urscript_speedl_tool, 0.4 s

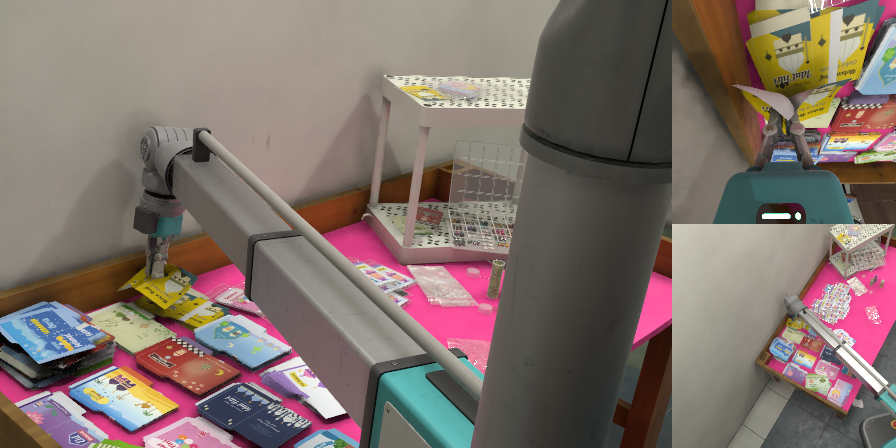R -216 667 1300, -7 99 -11, 79 -1 -62, 2. Camera 1154, 4 39 92, 99 -10 0

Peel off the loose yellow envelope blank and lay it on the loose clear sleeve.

speedl(in_tool([0.074, 0.133, -0.025, 0.04, -0.40, 0.18]), a=5)
rq_move(255)
